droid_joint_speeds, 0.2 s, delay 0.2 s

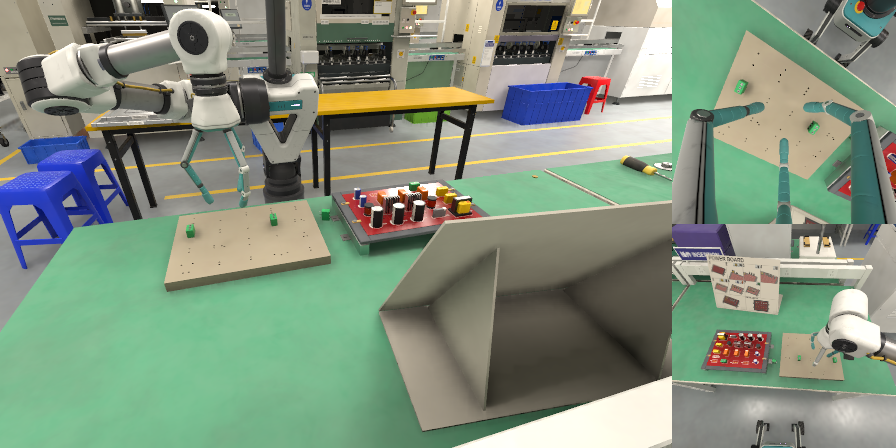R joints 134 53 -84 122 115 -102 -17, 560 -193 77, 1 1 -100, 2 100 1, 68, tips 0 -41 199, 35 21 199, -35 20 199. Torso joints 112. Base. Camera 1229 -176 398, -81 26 -53, 30 95 0

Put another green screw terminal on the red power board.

[-0.16, 0.26, -0.02, 0.02, -0.20, 0.00, -0.29, 0.61, 0.000, 0.000, 0.000, 0.000, 0.000, 0.000, 0.000, 0.000, 0.000, 0.000, 0.000, 0.000, 0.00]
